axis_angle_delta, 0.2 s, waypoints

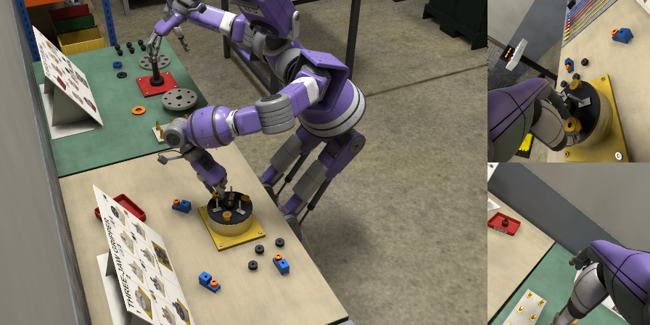R 422 -156 332, 0 0 -100, 100 0 0, 96, tips 15 -12 123, 21 106 124, 4 106 125, -13 107 122. L 467 312 98, -23 -10 -97, 39 -92 0, 11, tips 15 -30 124, 15 -66 125, 7 -45 62, -10 -43 56. Base. Camera 888 1447 1211, -32 -70 -64, -90 43 -2

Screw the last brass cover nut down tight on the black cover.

right position: 0.0 0.0 0.0; rotation: 0.59 -0.74 0.33 0.1
left position: 0.0 0.0 -0.5; gripper: 0.0; thumb: 0.1 -1.5 -0.5; index: 0.3 1.5 -0.5; middle: 0.0 0.1 0.1; ring: 0.0 0.0 0.0
base: 0.0 0.0 0.0
